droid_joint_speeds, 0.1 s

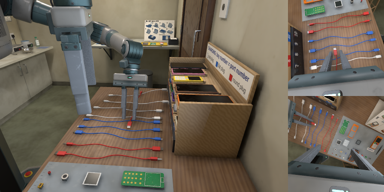R joints -37 124 32 126 -73 67 -127, 465 -355 253, 0 0 -100, 0 -100 0, 128. L joints 69 10 -87 83 85 -67 -38, 570 -137 35, -13 -40 -91, -96 29 0, 30. Torso joints 756. Camera 524 -717 416, 16 88 -45, 98 -18 0

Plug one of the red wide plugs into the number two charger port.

[0.00, 0.00, 0.00, 0.00, 0.00, 0.00, 0.00, 0.00, -0.04, -0.04, -0.01, -0.06, -0.02, 0.03, -0.02, 0.77, 0.000]
